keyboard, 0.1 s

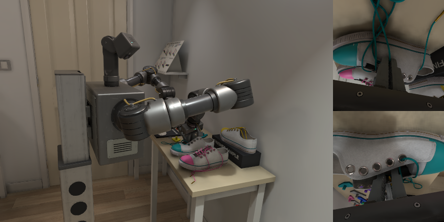R 143 436 1080, -3 90 43, -85 20 -49, 12. L 123 434 1113, 44 78 -44, 85 -20 49, 3. Base. Camera 507, 1 25 97, 100 -4 0

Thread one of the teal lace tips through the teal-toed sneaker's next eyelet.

R> x12 L> z15
